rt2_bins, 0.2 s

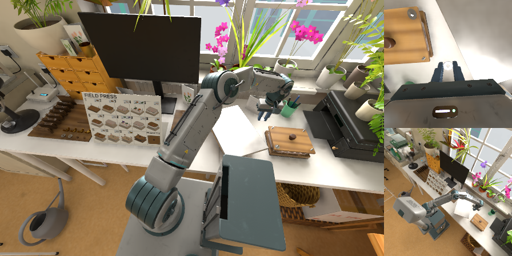R -354 -523 153, -1 0 -100, 100 6 -1, 23. Base. Head -80 53. Camera -63 76 773, 10 -60 -80, -99 -17 0

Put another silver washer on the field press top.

0 128 128 128 128 128 128 254 93 128 128 128 128
